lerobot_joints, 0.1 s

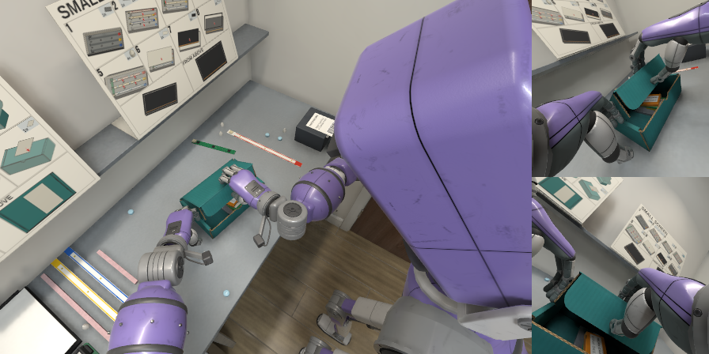R joints 67 31 -74 122 -28 -95 80, 525 -73 974, 65 -13 -75, 74 -15 66, 33, tips 15 24 124, 21 72 125, 4 72 125, -13 71 122. L joints 94 47 -87 98 77 -30 10, 545 58 922, 4 -28 -96, -71 67 -22, 46, tips 15 -16 125, 21 -77 125, 4 -77 126, -12 -78 121. Torso joints 450. Base. Camera 228 208 1620, 30 -47 -83, -84 -54 0
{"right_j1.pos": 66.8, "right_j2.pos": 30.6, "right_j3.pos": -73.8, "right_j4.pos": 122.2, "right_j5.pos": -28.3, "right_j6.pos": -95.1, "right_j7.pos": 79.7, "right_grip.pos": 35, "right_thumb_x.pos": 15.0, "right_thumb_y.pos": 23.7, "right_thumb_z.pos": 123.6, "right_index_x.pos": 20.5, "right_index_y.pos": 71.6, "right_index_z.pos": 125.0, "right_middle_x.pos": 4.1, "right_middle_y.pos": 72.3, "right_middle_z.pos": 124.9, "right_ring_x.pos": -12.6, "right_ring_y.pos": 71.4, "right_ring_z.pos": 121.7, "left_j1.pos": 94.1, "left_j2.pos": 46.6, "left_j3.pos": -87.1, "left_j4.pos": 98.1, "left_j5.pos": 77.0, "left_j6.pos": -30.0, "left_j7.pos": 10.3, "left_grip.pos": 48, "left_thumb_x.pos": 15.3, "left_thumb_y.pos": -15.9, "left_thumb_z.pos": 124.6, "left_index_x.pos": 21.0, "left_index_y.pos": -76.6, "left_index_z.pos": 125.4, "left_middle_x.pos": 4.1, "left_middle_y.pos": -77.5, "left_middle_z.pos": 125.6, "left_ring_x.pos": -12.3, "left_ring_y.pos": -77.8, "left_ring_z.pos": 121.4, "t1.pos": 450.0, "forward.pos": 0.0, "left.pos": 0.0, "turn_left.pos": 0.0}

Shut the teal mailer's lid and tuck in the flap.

{"right_j1.pos": 66.7, "right_j2.pos": 30.8, "right_j3.pos": -73.8, "right_j4.pos": 121.6, "right_j5.pos": -28.4, "right_j6.pos": -94.4, "right_j7.pos": 80.2, "right_grip.pos": 32, "right_thumb_x.pos": 15.1, "right_thumb_y.pos": 24.7, "right_thumb_z.pos": 123.6, "right_index_x.pos": 20.6, "right_index_y.pos": 70.5, "right_index_z.pos": 125.0, "right_middle_x.pos": 4.1, "right_middle_y.pos": 71.5, "right_middle_z.pos": 124.8, "right_ring_x.pos": -12.5, "right_ring_y.pos": 70.5, "right_ring_z.pos": 121.6, "left_j1.pos": 94.0, "left_j2.pos": 45.5, "left_j3.pos": -87.8, "left_j4.pos": 96.7, "left_j5.pos": 77.0, "left_j6.pos": -31.1, "left_j7.pos": 10.2, "left_grip.pos": 51, "left_thumb_x.pos": 15.2, "left_thumb_y.pos": -16.0, "left_thumb_z.pos": 124.6, "left_index_x.pos": 20.7, "left_index_y.pos": -81.6, "left_index_z.pos": 126.4, "left_middle_x.pos": 4.2, "left_middle_y.pos": -76.8, "left_middle_z.pos": 125.5, "left_ring_x.pos": -12.3, "left_ring_y.pos": -77.8, "left_ring_z.pos": 121.4, "t1.pos": 449.4, "forward.pos": -0.1, "left.pos": 0.0, "turn_left.pos": 0.0}
